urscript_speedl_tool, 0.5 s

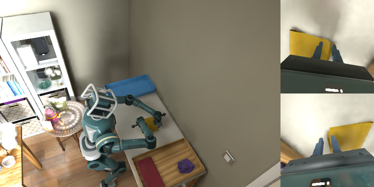R 108 1628 1012, 21 97 8, -37 0 93, 26. L 244 1639 1088, 10 99 12, 40 7 -91, 30. Base. Camera 2451, 3 73 68, 100 -4 0

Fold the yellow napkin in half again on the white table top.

speedl(in_tool([0.000, 0.001, 0.025, 0.01, 0.05, 0.05]), a=5) # right
rq_move(195) # right
speedl(in_tool([-0.004, 0.005, 0.015, -0.18, -0.08, 0.06]), a=5) # left
rq_move(195) # left
set_base([0.000, 0.000, 0.000])
